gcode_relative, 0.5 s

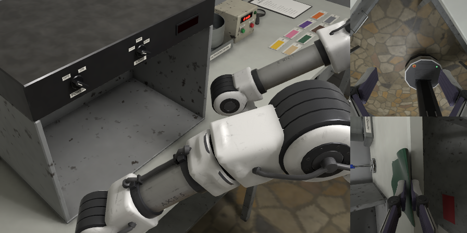R 225 -440 865, 34 -82 -47, -35 35 -87, 8. L 680 248 1120, 0 0 -100, 0 -100 0, 96. Camera 595 554 1800, -4 -75 -66, -100 5 1

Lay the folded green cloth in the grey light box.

T1 G91 G1 X1.3 Y-0.8 Z12.8 A0.0 B0.0 C0.0 S4.2
